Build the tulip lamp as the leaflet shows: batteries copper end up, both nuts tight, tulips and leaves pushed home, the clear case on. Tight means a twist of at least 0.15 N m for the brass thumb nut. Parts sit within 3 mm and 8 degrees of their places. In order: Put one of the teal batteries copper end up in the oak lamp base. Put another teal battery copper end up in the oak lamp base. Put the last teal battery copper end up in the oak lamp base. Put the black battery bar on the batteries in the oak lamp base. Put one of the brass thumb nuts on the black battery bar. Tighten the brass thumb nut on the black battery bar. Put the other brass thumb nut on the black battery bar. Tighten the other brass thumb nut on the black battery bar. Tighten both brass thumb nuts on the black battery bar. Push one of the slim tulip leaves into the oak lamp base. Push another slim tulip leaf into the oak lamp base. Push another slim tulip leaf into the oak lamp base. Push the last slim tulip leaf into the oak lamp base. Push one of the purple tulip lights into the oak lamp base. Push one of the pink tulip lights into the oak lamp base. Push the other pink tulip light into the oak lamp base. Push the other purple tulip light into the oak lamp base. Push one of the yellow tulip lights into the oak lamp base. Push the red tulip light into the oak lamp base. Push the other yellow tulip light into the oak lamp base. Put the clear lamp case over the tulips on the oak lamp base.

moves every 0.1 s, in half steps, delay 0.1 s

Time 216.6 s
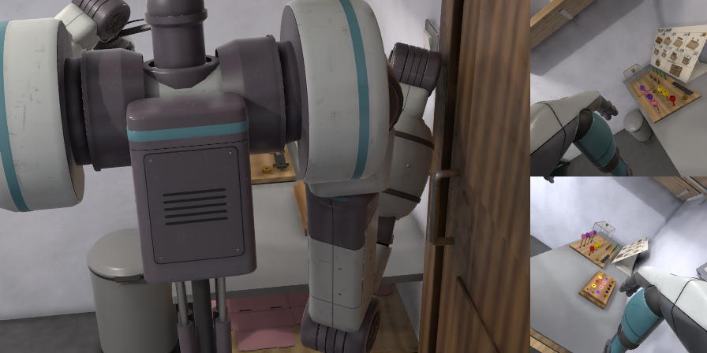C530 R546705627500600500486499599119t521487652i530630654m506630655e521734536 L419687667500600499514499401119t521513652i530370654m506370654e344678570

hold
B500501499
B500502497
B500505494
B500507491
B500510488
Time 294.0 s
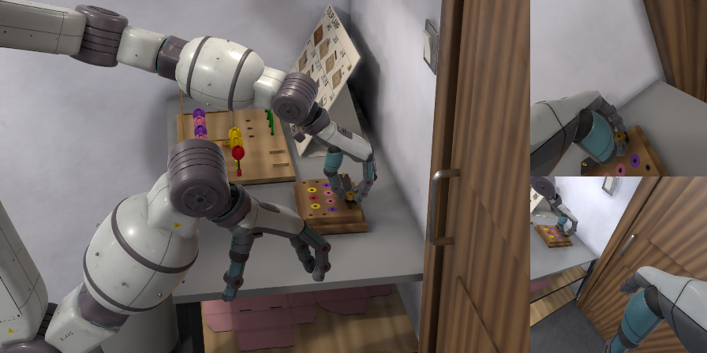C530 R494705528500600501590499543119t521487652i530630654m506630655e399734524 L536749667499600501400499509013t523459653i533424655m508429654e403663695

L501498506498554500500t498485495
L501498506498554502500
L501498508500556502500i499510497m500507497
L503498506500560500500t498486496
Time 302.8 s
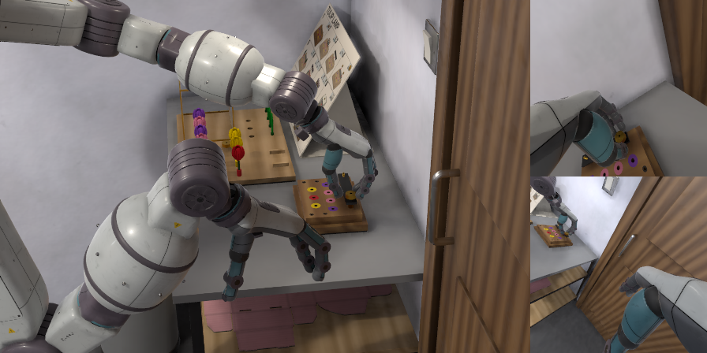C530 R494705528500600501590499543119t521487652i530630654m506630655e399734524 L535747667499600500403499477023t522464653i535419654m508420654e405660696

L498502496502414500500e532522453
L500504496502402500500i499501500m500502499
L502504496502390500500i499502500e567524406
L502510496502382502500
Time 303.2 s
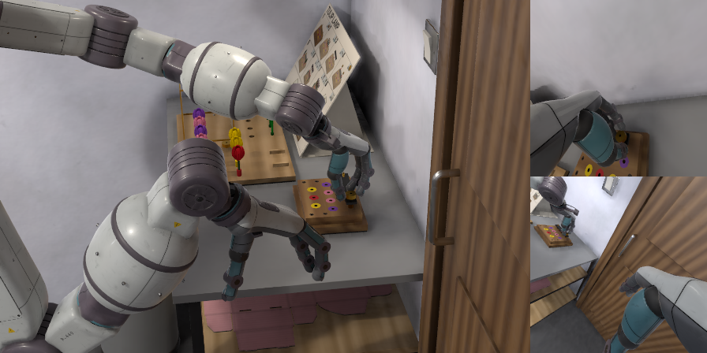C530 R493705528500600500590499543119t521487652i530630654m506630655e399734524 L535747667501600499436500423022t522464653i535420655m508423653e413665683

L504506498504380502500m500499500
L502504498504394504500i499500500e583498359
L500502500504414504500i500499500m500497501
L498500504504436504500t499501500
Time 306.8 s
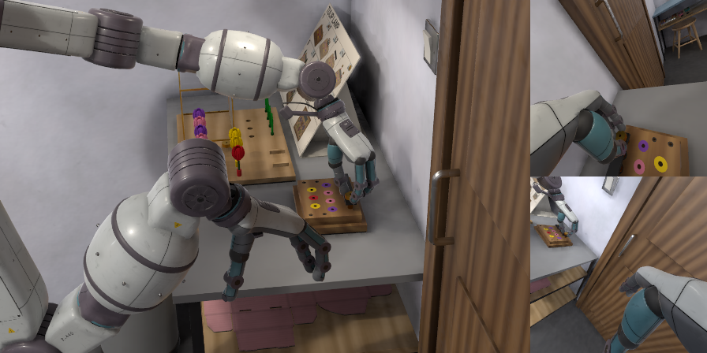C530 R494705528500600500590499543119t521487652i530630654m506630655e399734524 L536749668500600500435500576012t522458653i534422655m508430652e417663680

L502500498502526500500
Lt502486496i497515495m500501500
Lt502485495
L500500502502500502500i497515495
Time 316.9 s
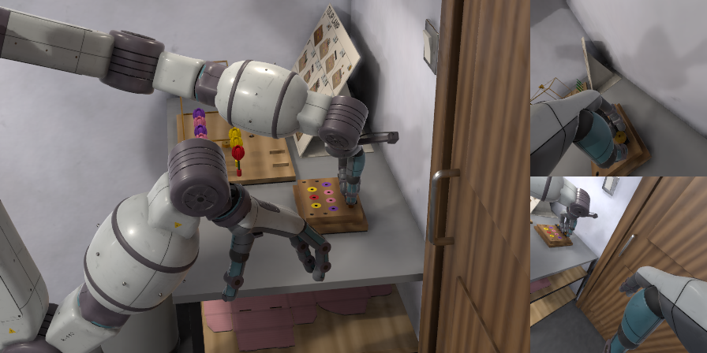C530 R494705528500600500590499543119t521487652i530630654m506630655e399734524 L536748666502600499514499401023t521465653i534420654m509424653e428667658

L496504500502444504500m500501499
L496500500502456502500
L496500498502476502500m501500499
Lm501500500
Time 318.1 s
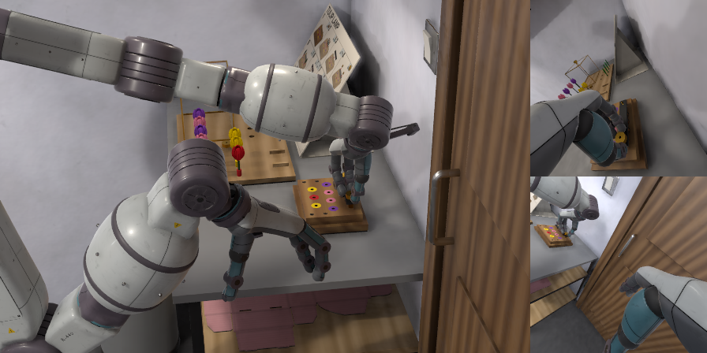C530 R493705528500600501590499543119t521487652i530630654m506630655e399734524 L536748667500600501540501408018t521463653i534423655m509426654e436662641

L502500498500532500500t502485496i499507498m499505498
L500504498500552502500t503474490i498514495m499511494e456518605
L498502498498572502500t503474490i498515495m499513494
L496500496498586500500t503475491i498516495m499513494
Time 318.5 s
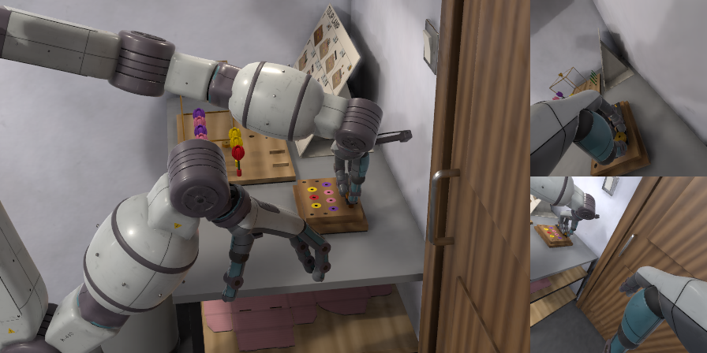C530 R494705528500600501590499543119t521487652i530630654m506630655e399734525 L536748667499600502506502400013t521459652i534423654m508427653e429665660

L496500496498598500500t503475491e428494628
L496500498498610500500
L496500500496616502500t503477492m500509496e425476614
L496502500496616502500t503480493m501507497
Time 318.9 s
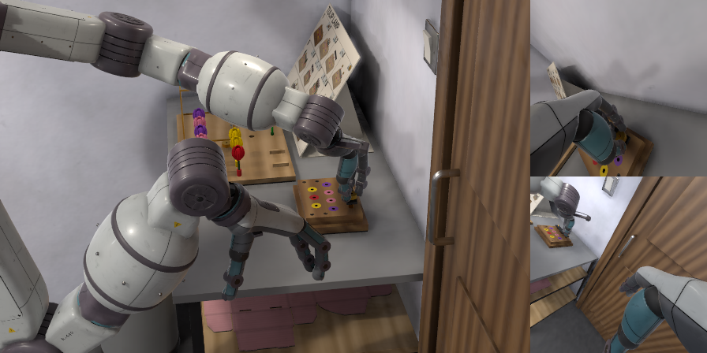C530 R493705528500600501590499543119t521487652i530630654m506630655e399734525 L536748667499600503436501423010t521457652i535423655m508430652e414662685

L498500500496604500500t503483494i496514495m501506498e445474573
L500502498494588499500t503485495i496513496m501505499
L500502498496576500500t503486496m500504499
L502502496496568500500t502487496i497513496m500503499
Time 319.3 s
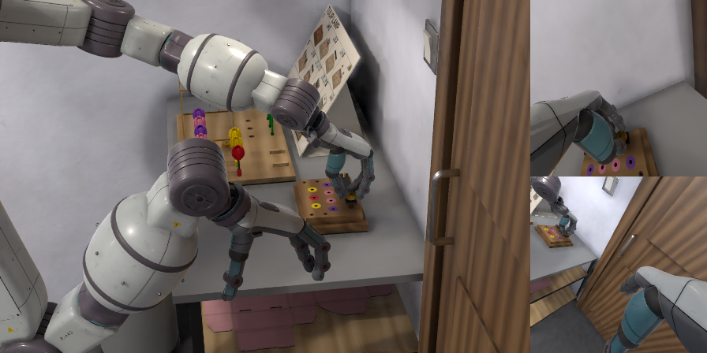C530 R493705528500600501590499543119t521487652i530630654m506630655e399734525 L536748668499600502402500479011t521457652i534422655m509430653e406657695

L502502496496560500500t502488496
L502502498498554500500t502489497i498512496m500502499
L502502498498552500500m500501499
L502502498498550502500i498513496
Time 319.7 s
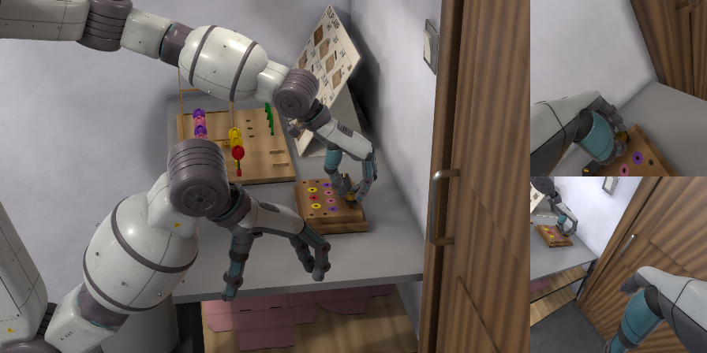C530 R493705528500600500590499543119t521487652i530630654m506630655e399734524 L536748668500600501402500520011t521458652i534422655m508430653e406656696

L502502500500550502500i497513496
L502502500500552500500t502487496i497513496m501502500
L502502500500554500500t502486496i497514496
L502502502500556502500
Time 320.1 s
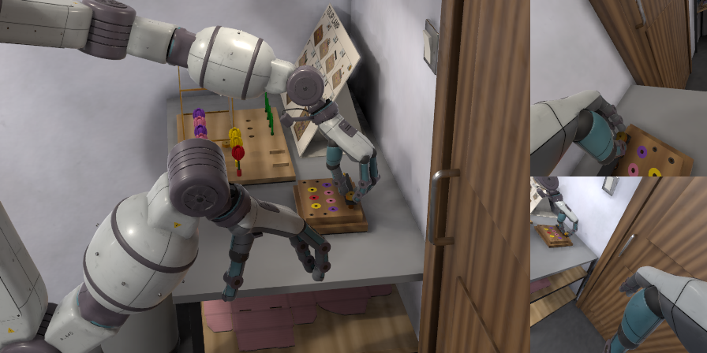C530 R493705528500600500590499543119t521487652i530630654m506630655e399734524 L537748668500600501416499555011t521458652i534423655m509431653e409661691

L502502500500558502500i498513496
L504502500500560502500t502488496i498512496
L504502498500552502500t502489497m500501500
L502502498500530502500t501490497m500500501
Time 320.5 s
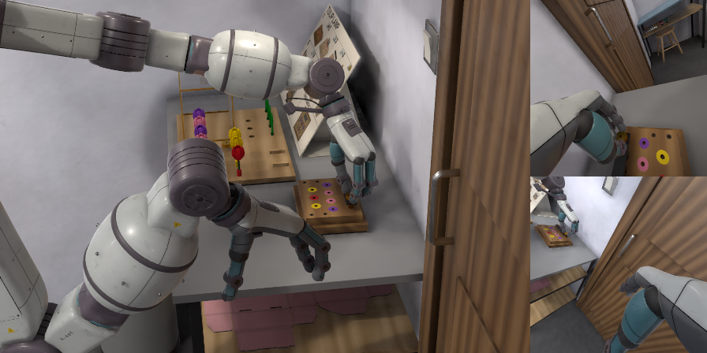C530 R494705528500600500590499543119t521487652i530630654m506630655e399734524 L537748667500600500445500584011t521459653i535423655m509431653e421662676

L500502498i497511497m500499500
hold
Lt502490497
Lt501493498i499507498
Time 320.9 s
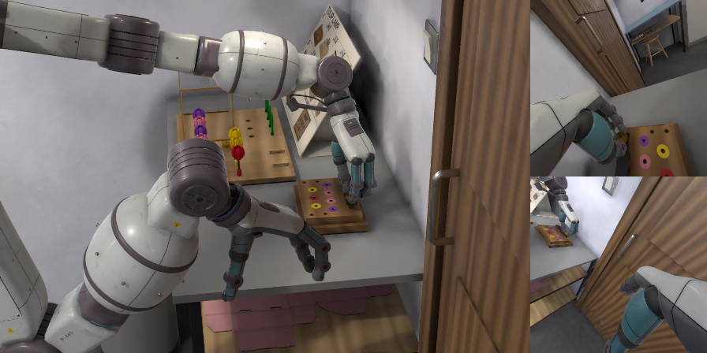C530 R493705528500600500590499543119t521487652i530630654m506630655e399734525 L537748667500600500449500586012t521459653i534423655m509430653e423661672

L500502500502498500500t500499500i500502500
L500500500502492500500t500501500i500500499
L498498500500486500500i500499500
L498496502500474500500t500501500m500499501
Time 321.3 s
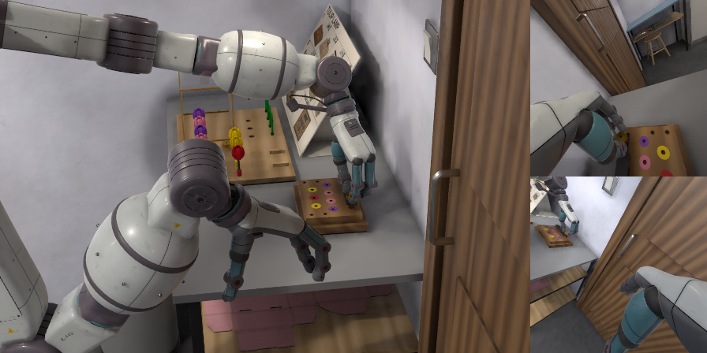C530 R494705528500600501590499543119t521487652i530630654m506630655e399734524 L537748667499600501444499583014t521461653i534422655m509430653e421662676

L498494502500454500500i500499500m500498500e445502573
L496494502500440498500t501504500i500496500m500495500
L494496499498438498500t501504500i500495500m500495500
L496496498498440496500m500495500e461476555
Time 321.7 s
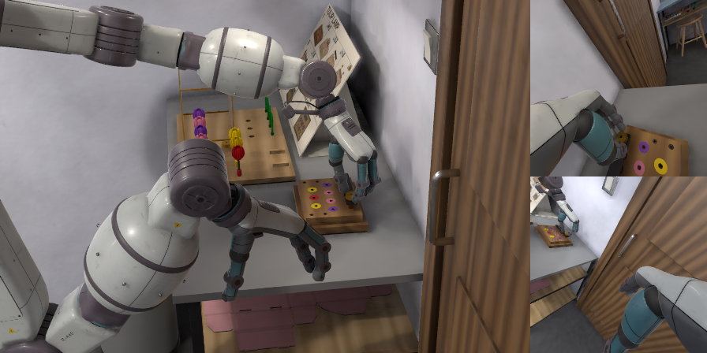C530 R493705528500600501590499543119t521487652i530630654m506630655e400734525 L536747668498600501418498557021t521464653i535418655m509426653e410661690

L498498498498444496500t500500499i500499500
L498500498498446498500t500499500i499502499m500496500e477488528
L496502498498448500500m500496501e478512516
L496502498500448500500t500500501
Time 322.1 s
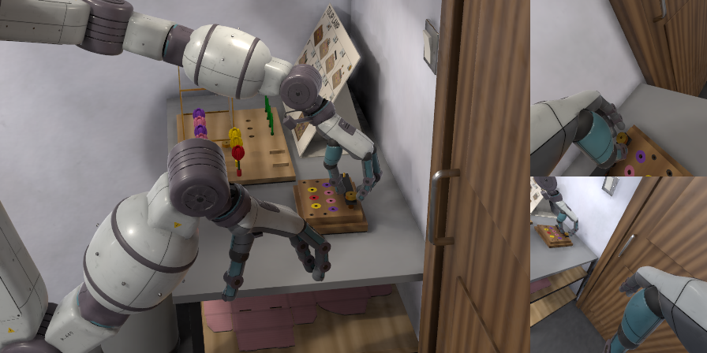C530 R494705528500600501590500543119t521487652i530630654m506630655e399734524 L536748667499600500402499520024t521464653i534418655m509421654e405659696

L498498500500446498500i500501500
L498498498502446498500
L498502498502438498500
L500500496502428498500
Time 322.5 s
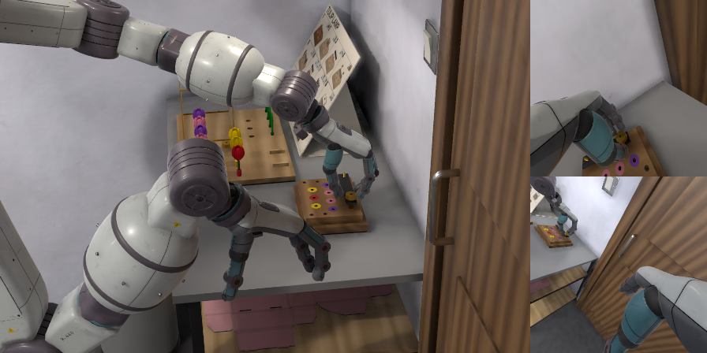C530 R493705528500600501590499543119t521487652i530630654m506630655e399734524 L535747667499600500402499480025t521464653i534419655m509420654e404661696

L500500496502420500500e523524464
L500500498502410500500
L502500498502398500500e555522425
L504504496504392500500
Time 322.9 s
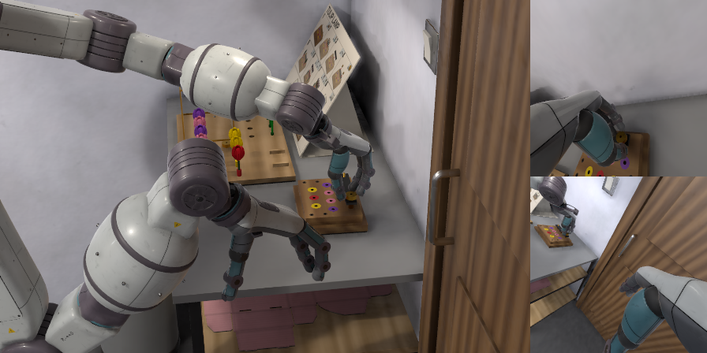C530 R493705528500600500590499543119t521487652i530630654m506630655e399734524 L535747667500600499434499425025t521464653i534419655m509420654e411667686

L505502494504392502500e579512385
L502508496504398502500
L504506500504404502500
L500504500504420502500
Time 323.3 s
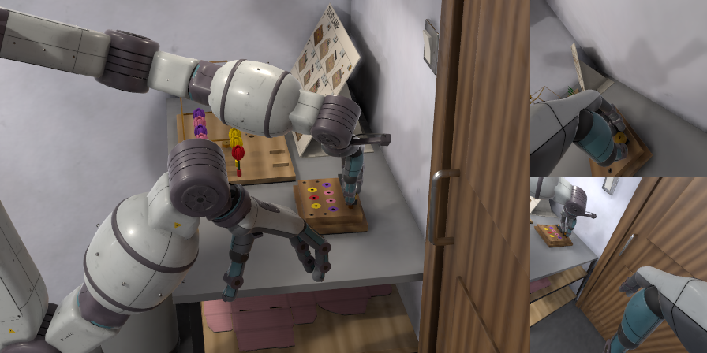C530 R494705528500600500590499543119t521487652i530630654m506630655e399734524 L536748667501600499502499400024t521464653i534419655m509420654e425669662

L498502500504440504500e556472397
L498502502502454502500e550460408
L500498504502460502500
L498498502502472502500
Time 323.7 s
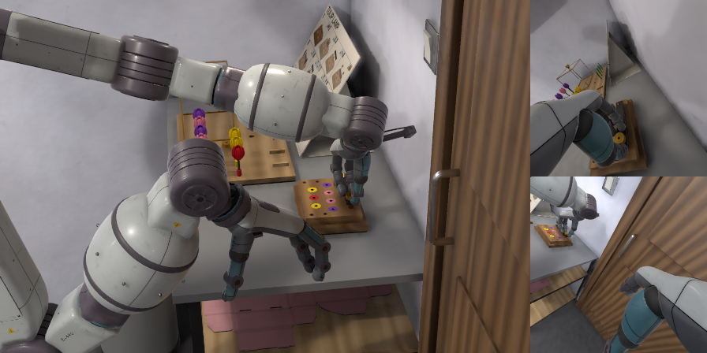C530 R494704528501600500590499543119t521487652i530630654m506630655e399734524 L536748667501600500539500408025t521465654i534420655m509420654e436662642

hold
hold
hold
hold
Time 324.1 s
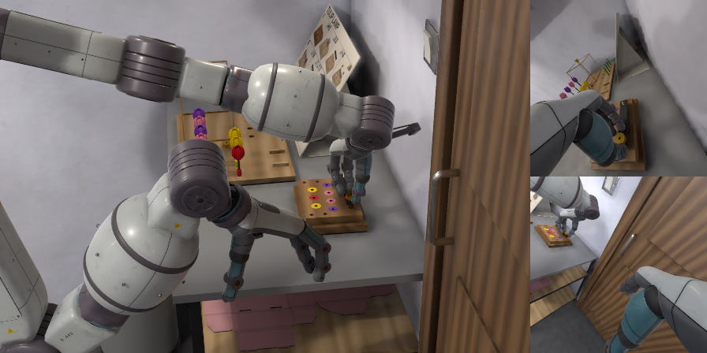C530 R494705528500600501590499543119t521487652i530630654m506630655e399734524 L536748667500600501543501410025t521465654i534420655m509420654e438660636

hold
L500502500
L498504502
hold
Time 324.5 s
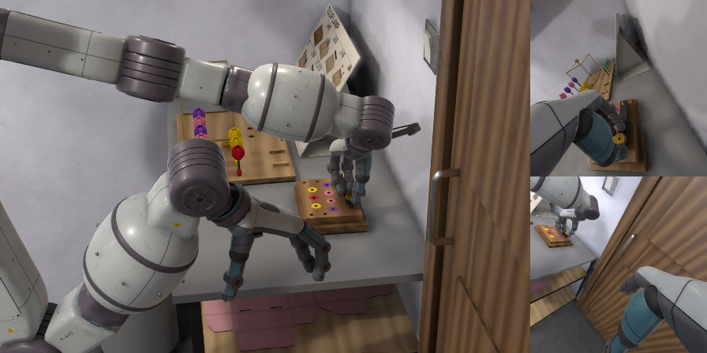C530 R494705528500600501590499543119t521487652i530630654m506630655e399734524 L536749667499600501543501410025t521465654i534420655m509420654e438660636

Lt501499499
hold
Lt501498499
Lt500499500i500503500m500503500
L500500498500504500500t500500501i500505500m500504500
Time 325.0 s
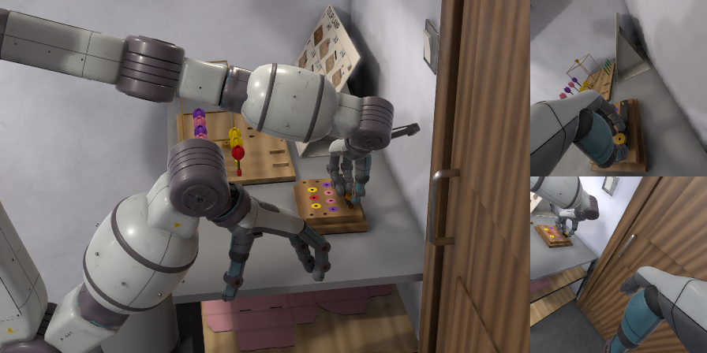C530 R494705528500600501590499543119t521487652i530630654m506630655e399734525 L536749667499600501543501410026t521466653i534420655m509420654e438660636

L500500498500506500500t500500501m500504500
L498502500500508500500t501500500i500505500m500504500
L500500498498516500500t500494499i500502500m500501500e483510555
L502500498498534500500t501484496i499506498m500505498
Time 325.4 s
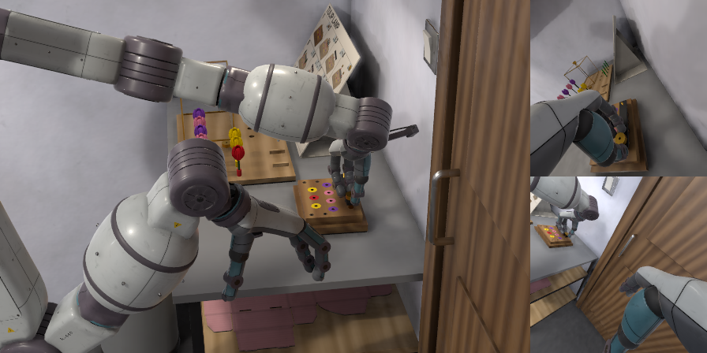C530 R494705528500600501590499543119t521487652i530630654m506630655e399734525 L535749667500600501537501407020t522465653i534425655m509425654e435662644

L500502496500556500500t502473491i498511495m500510495
L498500496500574500500t503468488i497516494m499514494e443512625
L494500497498586500500t503472490m499511495
L494500499496600502500i497517494m499512495
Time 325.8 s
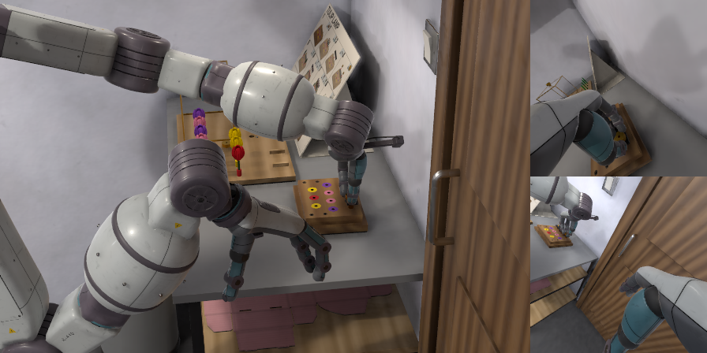C530 R494705528500600501590499543119t521487652i530630654m506630655e400734525 L536749666500600502488502401012t523458652i534425654m508428653e425665667

L494500501496610502500t502474490m500511495e425482624
L494500501496616500500t501477491i497516494m500510495
L496500504496616500500t500479493i497515495m500509496e431472598
L498498504496604500500t500481493m499508496
